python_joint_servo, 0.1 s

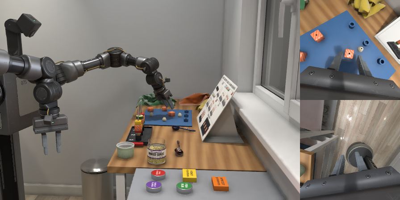R joints 125 41 -115 134 -72 18 45, 400 -268 102, 0 0 -100, -71 -71 0, 32. L joints 116 57 -127 81 -68 -15 -18, 599 625 73, 34 41 -85, 78 -63 0, 44. Torso joints 655. Base. Camera 1056 -1172 511, -30 93 -21, 95 31 0
right.servo_j([2.183, 0.720, -2.000, 2.346, -1.251, 0.318, 0.793])
right.gripper.move(0.032)
left.servo_j([2.020, 0.996, -2.215, 1.405, -1.180, -0.256, -0.311])
left.gripper.move(0.044)
torso.move(0.655)
base.move(0.000, 0.000, 0.000)

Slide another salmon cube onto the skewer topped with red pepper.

pass
